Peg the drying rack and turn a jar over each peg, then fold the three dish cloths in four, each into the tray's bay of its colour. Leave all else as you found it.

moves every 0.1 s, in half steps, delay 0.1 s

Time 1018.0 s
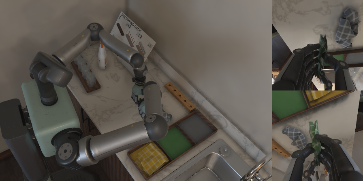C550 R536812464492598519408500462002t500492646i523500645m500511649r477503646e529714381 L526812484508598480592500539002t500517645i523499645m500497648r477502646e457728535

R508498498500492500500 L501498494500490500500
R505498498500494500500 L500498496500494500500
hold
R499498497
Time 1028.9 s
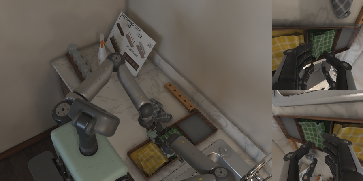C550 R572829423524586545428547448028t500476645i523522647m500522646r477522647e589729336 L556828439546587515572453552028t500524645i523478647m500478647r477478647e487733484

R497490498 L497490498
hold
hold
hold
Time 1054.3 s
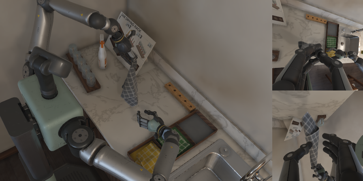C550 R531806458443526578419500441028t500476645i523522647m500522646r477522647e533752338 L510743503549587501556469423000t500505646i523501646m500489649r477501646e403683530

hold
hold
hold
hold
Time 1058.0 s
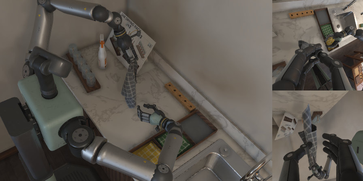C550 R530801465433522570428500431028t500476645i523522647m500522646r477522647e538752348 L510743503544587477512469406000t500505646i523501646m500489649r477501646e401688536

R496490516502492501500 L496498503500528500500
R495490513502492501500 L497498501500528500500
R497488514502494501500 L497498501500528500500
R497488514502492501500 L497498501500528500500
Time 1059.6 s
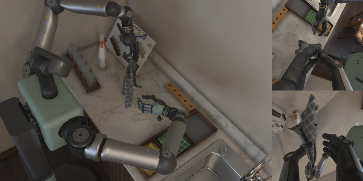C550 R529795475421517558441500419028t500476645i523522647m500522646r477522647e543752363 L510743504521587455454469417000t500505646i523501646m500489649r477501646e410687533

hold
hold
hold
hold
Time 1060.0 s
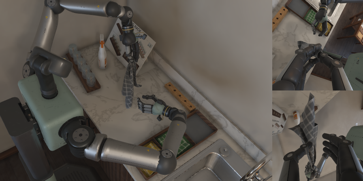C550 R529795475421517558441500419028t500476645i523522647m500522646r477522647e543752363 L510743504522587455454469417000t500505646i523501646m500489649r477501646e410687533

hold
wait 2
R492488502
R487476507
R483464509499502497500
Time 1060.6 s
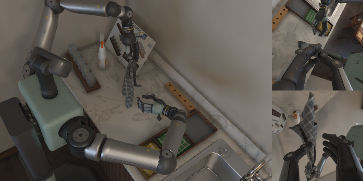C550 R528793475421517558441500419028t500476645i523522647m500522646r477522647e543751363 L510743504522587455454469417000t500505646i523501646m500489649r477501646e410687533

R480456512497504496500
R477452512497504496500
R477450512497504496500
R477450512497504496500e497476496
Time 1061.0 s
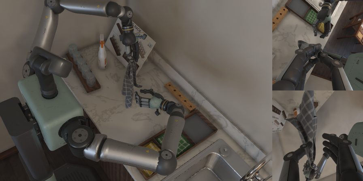C550 R524783478423520560438500421028t500476645i523522647m500522646r477522647e542747360 L510743504522587455454469417000t500505646i523501646m500489649r477501646e410687533

R479452513497504496500
R479452513
R476450514498504499500
R473454515497504496500
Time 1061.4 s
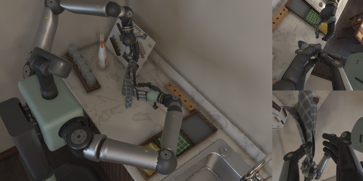C550 R520773481425522562437500423028t500476645i523522647m500522646r477522647e542744360 L510743504522587455454469417000t500505646i523501646m500489649r477501646e411688532

R473456515
R472464517
R475472516
R480480512
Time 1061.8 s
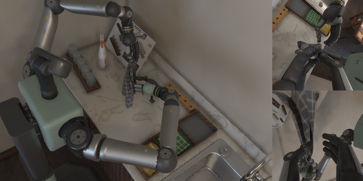C550 R515765485426524563436500424028t500476645i523522647m500522646r477522647e541741360 L510743504522587456454469417000t500505646i523501646m500489649r477501646e411688532

R484486507
R489492503
R496496500
hold
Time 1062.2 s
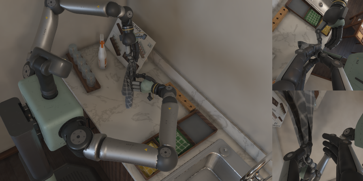C550 R513763486426524562436500423028t500476645i523522647m500522646r477522647e542740361 L510743504522587455454469417000t500505646i523501646m500489649r477501646e411688532

R498498499
hold
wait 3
R494498503
R488498509
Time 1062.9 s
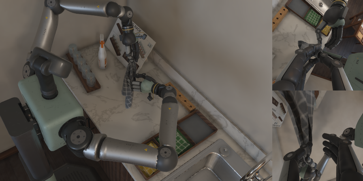C550 R513762486426524563436500424028t500476645i523522647m500522646r477522647e542740361 L510743504522587455454469417000t500505646i523501646m500489649r477501646e411688532

R482498515
R479498518
R478498520
R479500518
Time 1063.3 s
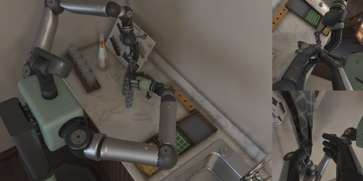C550 R510762489426524563436500423028t500476645i523522647m500522646r477522647e542740364 L510743504522587455454469417000t500505646i523501646m500489649r477501646e411688532

R482508515
R484514512
R490520506
R495524502
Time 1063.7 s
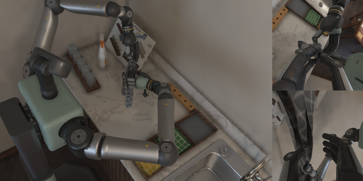C550 R507764493426524563436500423028t500476645i523522647m500522646r477522647e543741367 L510743504522587455454469417000t500505646i523501646m500489649r477501646e411688532

R497526501e502500508
R498526499e502504508
R498524499e502512508
R497526501e502510508
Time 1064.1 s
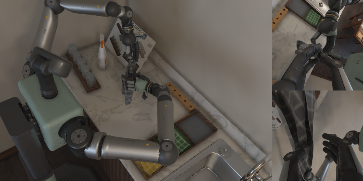C550 R506770493426524563436500423028t500476645i523522647m500522646r477522647e543742368 L510743504522587455454469417000t500505646i523501646m500489649r477501646e411687533

R496522500
R497516498
R497512498
R498508499
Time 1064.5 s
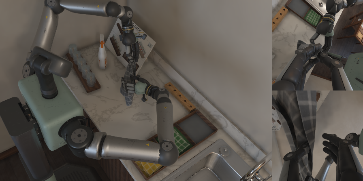C550 R506775493426524563436500424028t500476645i523522647m500522646r477522647e544744369 L510743504522587455454469417000t500505646i523501646m500489649r477501646e410687533

R498504499
hold
hold
hold
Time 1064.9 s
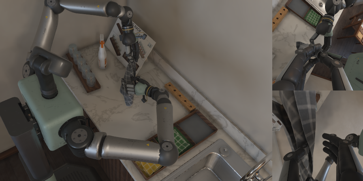C550 R506776493426524563436500424028t500476645i523522647m500522646r477522647e544744369 L510743504522587455454469417000t500505646i523501646m500489649r477501646e411687533

hold
hold
hold
hold
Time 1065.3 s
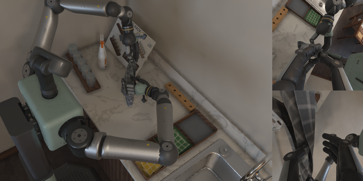C550 R506776493426524563436500424028t500476645i523522647m500522646r477522647e544744369 L510743504522587455454469417000t500505646i523501646m500489649r477501646e411687533

hold
hold
hold
hold
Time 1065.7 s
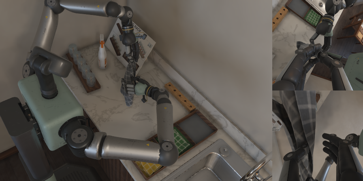C550 R506776493426524563436500424028t500476645i523522647m500522646r477522647e544744369 L510743504522587455454469417000t500505646i523501646m500489649r477501646e411687533

hold
hold
hold
hold
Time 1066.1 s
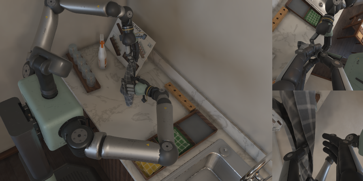C550 R506776493426524563436500424028t500476645i523522647m500522646r477522647e544744369 L510743504522587455454469417000t500505646i523501646m500489649r477501646e411687533

hold
hold
hold
hold
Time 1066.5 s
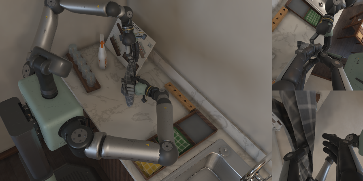C550 R506776493426524563436500424028t500476645i523522647m500522646r477522647e544744369 L510743504522587455454469417000t500505646i523501646m500489649r477501646e411687533

hold
hold
hold
hold
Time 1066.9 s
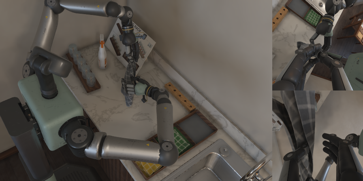C550 R506776493426524563436500424028t500476645i523522647m500522646r477522647e544744369 L510743504522587455454469417000t500505646i523501646m500489649r477501646e411687533

hold
hold
hold
hold
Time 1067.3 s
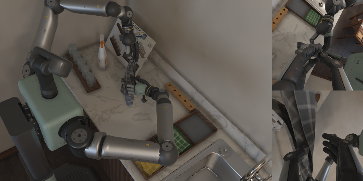C550 R506776493426524563436500424028t500476645i523522647m500522646r477522647e544744369 L510743504522587455454469417000t500505646i523501646m500489649r477501646e411687533

hold
hold
R497506498
R497514496
R499522497
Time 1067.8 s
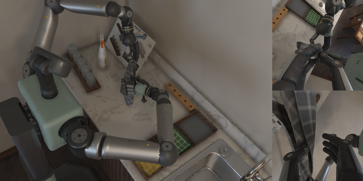C550 R506778493426524563436500423028t500476645i523522647m500522646r477522647e544744369 L510743504522587455454469417000t500505646i523501646m500489649r477501646e411687533

R499526497
R497530496
R497530496
R497528496
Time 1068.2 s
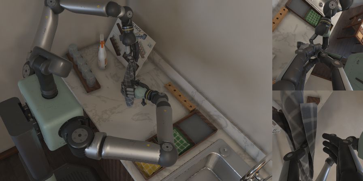C550 R507784492426524562436500423028t500476645i523522647m500522646r477522647e544746369 L510743504522587455454469417000t500505646i523501646m500489649r477501646e411687533

R499530497500498500500
R500530496498496499500
R501528494
R501528494499496497500
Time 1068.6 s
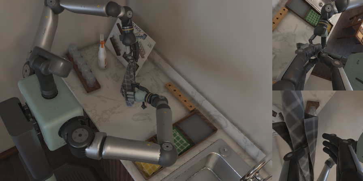C550 R507791491425525561437500422028t500476645i523522647m500522646r477522647e544749370 L510743504522587455454469417000t500505646i523501646m500489649r477501646e411687533

R501528494499494497500
R500524496497494498500
R499520497
R499514497499498497500
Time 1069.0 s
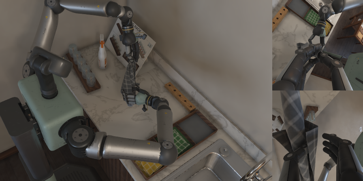C550 R508797490423527558440500420028t500476645i523522647m500522646r477522647e544750372 L510743504522587455454469417000t500505646i523501646m500489649r477501646e411687533

R497510496
R497504496
hold
R498498499500498500500
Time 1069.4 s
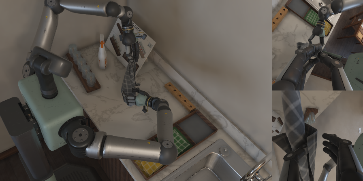C550 R508799490423527557440500420028t500476645i523522647m500522646r477522647e545750373 L510743504522587455454469417000t500505646i523501646m500489649r477501646e410687533

hold
R497498501
hold
hold
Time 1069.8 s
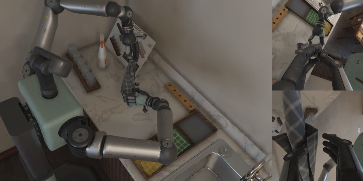C550 R508799490422527556441500419028t500476645i523522647m500522646r477522647e545750373 L510743504522587455454469417000t500505646i523501646m500489649r477501646e410687533

hold
hold
hold
hold
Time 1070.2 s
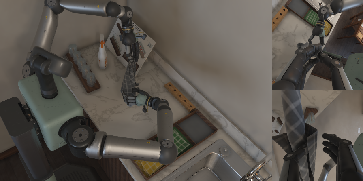C550 R508799490422527557441500419028t500476645i523522647m500522646r477522647e545750373 L510743504522587455454469417000t500505646i523501646m500489649r477501646e410687533

hold
hold
hold
hold
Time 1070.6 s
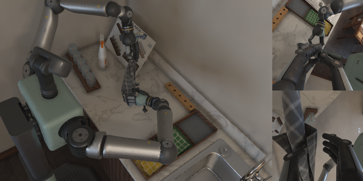C550 R508799490422527557441500419028t500476645i523522647m500522646r477522647e545750373 L510743504522587455454469417000t500505646i523501646m500489649r477501646e410687533

hold
hold
hold
hold
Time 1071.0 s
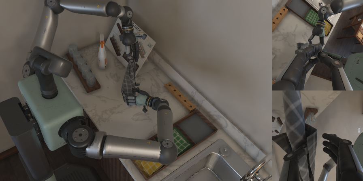C550 R508799490422527557441500419028t500476645i523522647m500522646r477522647e545750373 L510743504522587455454469417000t500505646i523501646m500489649r477501646e410687533

hold
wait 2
R498500499t500502500i500497500m500498500r500498500
R500502500t500505500i500494500m500495500r500495500
R502504501r500495500
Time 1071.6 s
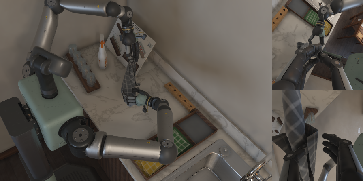C550 R508799490422527557441500419028t500476645i523522647m500522646r477522647e545750373 L510743504522587455454469417000t500505646i523501646m500489649r477501646e410687533

R502502501t500505500i500494500m500495500r500495500
R503502499t500505500i500494500m500495500r500495500
R501502498t500505500i500494500m500495500r500495500
R500502500t500505500i500494500m500495500r500495500
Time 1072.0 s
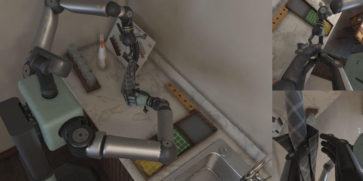C550 R509800490422527557441500419017t500482645i523515647m500516647r477516647e545750374 L510743504522587455454469417000t500505646i523501646m500489649r477501646e410687533

R500502500t500505500i500494500m500495500r500495500
Rt500505500i500494500m500495500r500495500
Rt500505500i500494500m500495500r500495500
Rt500505500i500494500m500495500r500494500
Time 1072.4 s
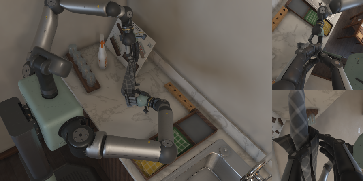C550 R509801490422527557441500419006t500487645i523508647m500511647r477511647e545751374 L510743504522587455454469417000t500505646i523501646m500489649r477501646e410687533

R498498499t500505500i500494500m500495500r500494500
Rt500505500m500494500r500494500
Rt500506499i500497499m500493499r500494499
Rt500503499m500497499r500498500
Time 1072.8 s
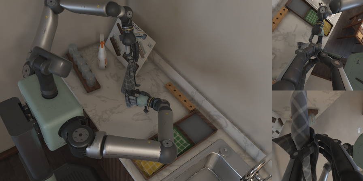C550 R509801490422527557441500419001t500490646i523502647m500508648r477504647e545751374 L510743504522587455454469417000t500505646i523501646m500489649r477501646e410687533

Rt500507497i500497499m500494497r500498499
Rt500510495i500496498m500492496r500497498
Rt500511495
hold
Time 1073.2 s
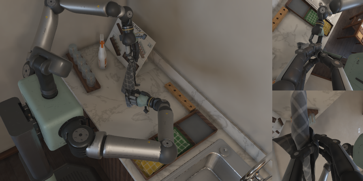C550 R510801490422527557441500419000t500491646i523499646m500509648r477501646e545751374 L510743504522587455454469417000t500505646i523501646m500489649r477501646e410687533

hold
hold
hold
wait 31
R499496497498502499500 L497498501500496500500
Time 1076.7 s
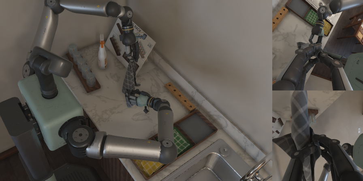C550 R510801490422527557441500419000t500492646i523497645m500510648r477500645e545751374 L510743504522587455454469417000t500505646i523501646m500489649r477501646e410687533

R502494497497502496500 L495498504502490501500
R505492496496502495500 L493498505503484502500
R507492492492502493500 L492496507503480502500
R509490489492502491500e498468499 L492496509503474502500
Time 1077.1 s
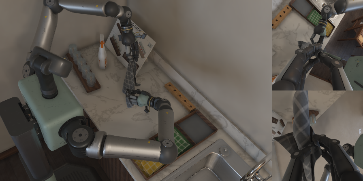C550 R511799489424532557440499420000t500492646i523497645m500510648r477499645e544748373 L510743505525588460464470412000t500505646i523501646m500489649r477501646e408687533

R511488488492504491500 L491498511505470503500
R513484489490504490500 L490498513507468504500
R513486489490502490500 L493496512507468504500
R514484492490502490500 L493498512504466505500
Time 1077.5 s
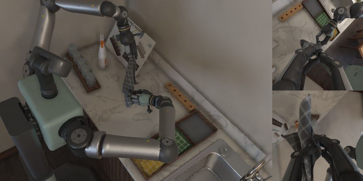C550 R514797487428540556438498422000t500492646i523497645m500510648r477499645e544742371 L509743508530590469484472405000t500505646i523501646m500489649r477501646e406686533

R512486491490504490500 L493500512503466506500
R512486491490504490500 L493500512504466505500
R512486491490504490500 L492500509504468505500
R512484491490502490500 L491500511503468506500
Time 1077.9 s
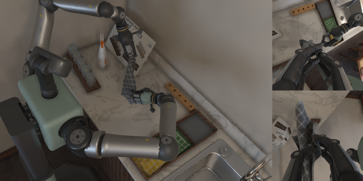C550 R518795485432549555436497423000t500492646i523497645m500510648r477499645e543736370 L508743511534592479510475404000t500505646i523501646m500489649r477501646e404685532

R512484491490502490500 L492502509503468506500
R512484491490504490500 L494504510503468506500
R511486492488504489500 L494504510503468506500
R511486492488504489500 L494504510502466505500
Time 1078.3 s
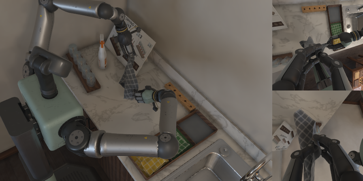C550 R521791483439560552433496426000t500492645i523497645m500510648r477499645e541729370 L507744514533594490537478410000t500505646i523501646m500489649r477501646e405683530

R511484492490504490500 L494504510502466505500
R511484492490502490500 L492506509501468507500
R511486492490502490500 L495506509501468507500
R510486494490504490500 L496508511502468505500
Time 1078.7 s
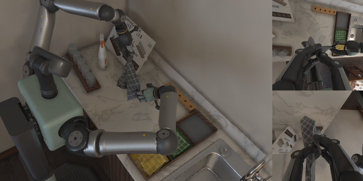C550 R524788481445568548431495428000t500492645i523497645m500510648r477499645e540723371 L506745516529596498559480422000t500505646i523501646m500489649r477501646e408682528

R510486494490504490500 L494510510502466505500e518496485
R510488494490502490500 L493510508499466506500e520498484
R510488494490502490500 L495508509499466506500e523500488
R509486496490504490500 L495510509499468506500e524502490
